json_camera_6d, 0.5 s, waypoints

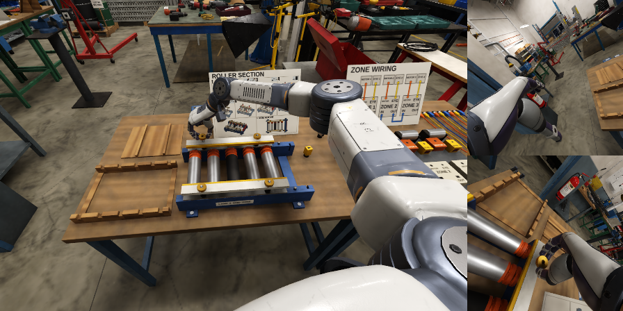R -121 -77 772, 1 61 79, -100 1 1, 23, tips 16 26 124, 24 65 125, 6 64 125, -10 43 56, -22 42 51. L -530 53 183, -19 35 92, 41 88 -25, 96, tips 15 12 123, 21 -106 124, 4 -106 125, -13 -107 122, -28 -104 102. Base. Camera 654, 0 -69 -72
{"right": {"position": [-0.121, -0.077, 0.772], "rotation": [0.000, 0.791, -0.612, -1.000, 0.006, 0.008], "gripper": 0.023, "thumb": [0.016, 0.026, 0.124], "index": [0.024, 0.065, 0.125], "middle": [0.006, 0.064, 0.125], "ring": [-0.010, 0.043, 0.056], "little": [-0.022, 0.042, 0.051]}, "left": {"position": [-0.530, 0.053, 0.183], "rotation": [0.892, -0.328, 0.312, 0.411, 0.877, -0.251], "gripper": 0.096, "thumb": [0.015, 0.012, 0.123], "index": [0.021, -0.106, 0.124], "middle": [0.004, -0.106, 0.125], "ring": [-0.013, -0.107, 0.122], "little": [-0.028, -0.104, 0.102]}, "base": [0.000, 0.000, 0.000]}

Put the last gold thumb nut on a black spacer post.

{"right": {"position": [-0.121, -0.072, 0.778], "rotation": [-0.002, 0.745, -0.667, -1.000, 0.000, 0.003], "gripper": 0.009, "thumb": [0.016, 0.036, 0.122], "index": [0.023, 0.061, 0.124], "middle": [0.006, 0.059, 0.124], "ring": [-0.010, 0.043, 0.056], "little": [-0.021, 0.041, 0.051]}, "left": {"position": [-0.530, 0.053, 0.183], "rotation": [0.892, -0.327, 0.313, 0.409, 0.878, -0.249], "gripper": 0.096, "thumb": [0.015, 0.012, 0.123], "index": [0.021, -0.106, 0.124], "middle": [0.004, -0.106, 0.125], "ring": [-0.013, -0.107, 0.122], "little": [-0.028, -0.104, 0.102]}, "base": [0.000, 0.000, 0.000]}
